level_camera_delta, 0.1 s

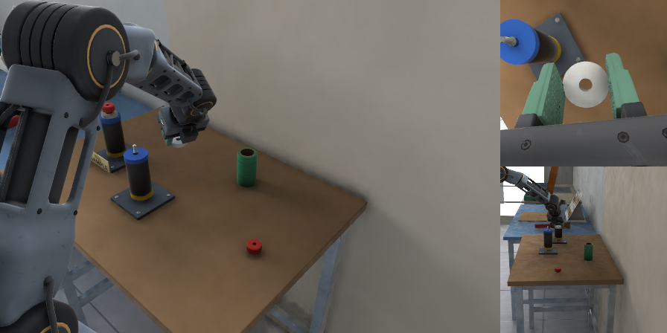R -157 457 792, -31 79 53, 87 0 50, 42. Base. Camera 662, 2 57 82, 100 -3 0

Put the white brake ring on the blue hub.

R446498506500490500490
